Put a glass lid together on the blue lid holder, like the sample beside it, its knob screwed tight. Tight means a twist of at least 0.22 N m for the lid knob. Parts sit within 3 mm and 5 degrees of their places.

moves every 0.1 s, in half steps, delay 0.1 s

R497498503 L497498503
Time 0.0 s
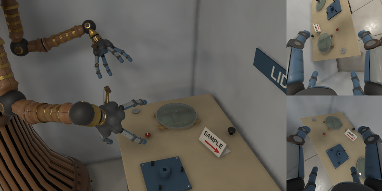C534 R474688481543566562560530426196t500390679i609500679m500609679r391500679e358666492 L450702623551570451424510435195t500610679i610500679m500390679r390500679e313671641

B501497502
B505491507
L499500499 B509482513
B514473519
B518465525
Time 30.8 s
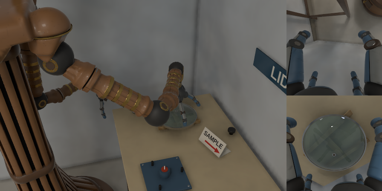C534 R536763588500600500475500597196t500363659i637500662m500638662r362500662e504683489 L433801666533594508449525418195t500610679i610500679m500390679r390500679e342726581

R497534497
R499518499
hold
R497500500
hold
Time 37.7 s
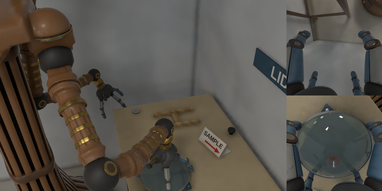C534 R513770483500600500492500600196t500373667i627500667m500625668r374499668e460670398 L433801665533594508449525418195t500610679i610500679m500390679r390500679e342726581

Rt500509504i487499506m499487506r515500507
R499498501t500499500i500500501m500500501r500500501
R499496501t500499499i501500499m500501499r499500499
Rt500498499i502500499m500501499r499500499
R497494500t500498498i502500499m500502499r498500499
R497490500t500498497i503500498m500503498r497500498
R497482500t500494494i508500496m500510495r491500496
R497472500
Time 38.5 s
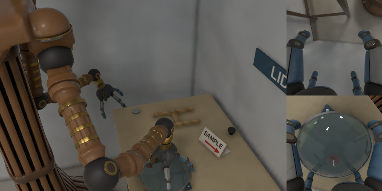C534 R513769483500600500492500600196t500369663i631500665m500629666r370500666e460669398 L433801665533594508449525418195t500610679i610500679m500390679r390500679e342726581

R499450501
R497432503t500498499r498500499
R495424510m500501499
R492426518
R489452526500500500500
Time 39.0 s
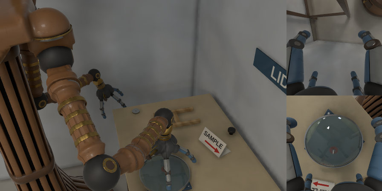C534 R512752484500600500492500600196t500363659i638500662m500637662r363500662e462663395 L433801665533594508449525418195t500610679i610500679m500390679r390500679e342726581

R490480531
R492496521
hold
hold
hold
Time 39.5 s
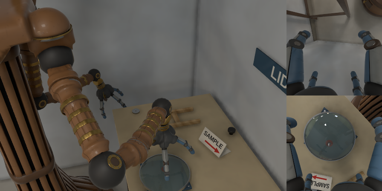C534 R511748489500600500492500600196t500363659i638500662m500637662r363500662e465663397 L433801665533594508449525418195t500610679i610500679m500390679r390500679e342726581

hold
hold
Rt500504503i502500499m500497502r498500499
Rt500512510i505500498m500489508r497500499
Rt500521516i502500500m500479514r494500497
Rt500523516i502500500m500476514r498500500
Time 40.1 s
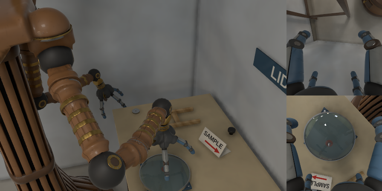C534 R511748489500600500492500600196t500367662i640500661m500634664r361500661e465663397 L433801665533594508449525418195t500610679i610500679m500390679r390500679e342726581

Rt500517511i502500499m500482510r495500497
Rt500508505i503500498
Ri504500497
hold
R497498506t500502499m500496500
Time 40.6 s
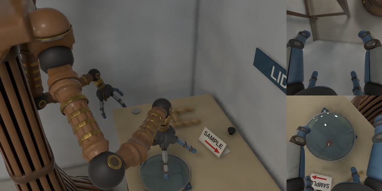C534 R511748489500600500492500600196t500391679i644500659m500610679r354500657e465663397 L433801665533594508449525418195t500610679i610500679m500390679r390500679e342726581

R491498519t500508500m500491500
R484500539t500512500m500488500
R477504564503500497500t500511500m500488500
R470506582504500496500t500508500m500488500
R465508592507500496500t500505500m500489500
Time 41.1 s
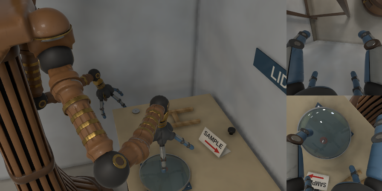C534 R508749498501600501492499600176t500402679i646500657m500598679r354500657e468667401 L433801665533594508449525418195t500610679i610500679m500390679r390500679e342726581

R465508595510500496500t500505500m500488500
R465506595512500495500t500506500m500488500
R465506595512500495500t500507500m500488500
R465508595512500495500t500508500m500488500
R463508596512500495500t500508500m500488500e506552560
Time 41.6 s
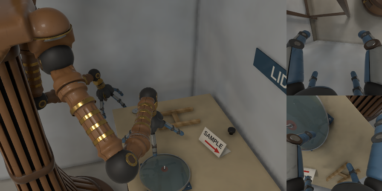C534 R499752527505599511492490599146t500413679i646500657m500578679r354500657e475683419 L433801665533594508449525418195t500610679i610500679m500390679r390500679e342726581

R463508596512500492500t500508500m500488500e503552562
R465508595512500492500t500508500m500488500e503548565
R465508595512500495500t500509500m500488500e501546567
R465508595512498495500t500509500m500488500e500544568
R465508595513498493500t500509500m500488500
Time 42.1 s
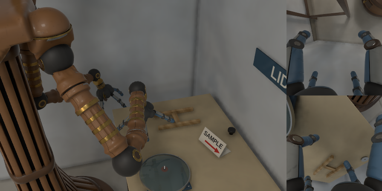C534 R490754554510597521492480598116t500426679i646500657m500561679r354500657e476696438 L433801665533594508449525418195t500610679i610500679m500390679r390500679e342726581

R465506595513500493500t500511500m500488500
R465506595512500495500t500512500m500488497
R465508595512500495500t500512500m500488492
R466508596513500493500t500512500m500489489
R468508595512500492500t500513500m500494493e474536573
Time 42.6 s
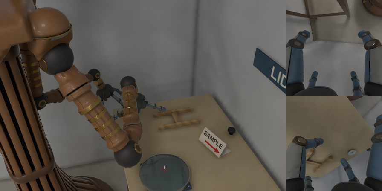C534 R481757581514594530490471595080t500443679i646500657m500542674r354500657e474707459 L433801666533594508449525418195t500610679i610500679m500390679r390500679e342726581

R468508589510500493500t500513495m500495493
R470506582507500496500t500513490
R477504564t500511488m500498497
R484502545t500505494
R492500521504500499500t500503496
